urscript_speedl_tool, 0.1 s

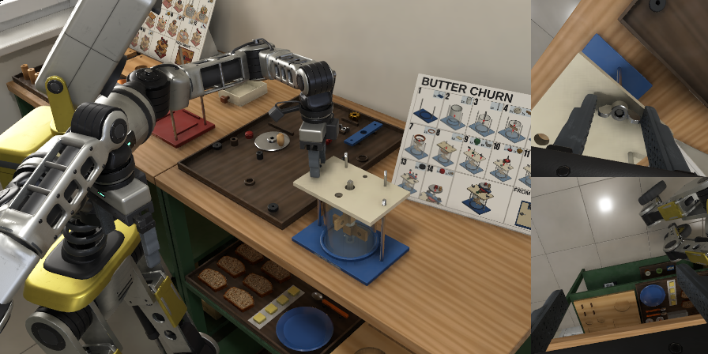R -259 638 747, 0 100 0, -71 0 70, 110. L 57 786 1140, 0 100 0, 28 0 96, 46. Base. Camera 970, -4 58 81, 100 7 0

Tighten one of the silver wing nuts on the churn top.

speedl(in_tool([0.000, 0.000, 0.000, 0.00, 0.00, 0.00]), a=5) # right
rq_move(0) # right
speedl(in_tool([-0.004, 0.001, 0.000, -0.03, 0.02, 0.00]), a=5) # left
rq_move(156) # left
set_base([0.000, 0.000, 0.00])
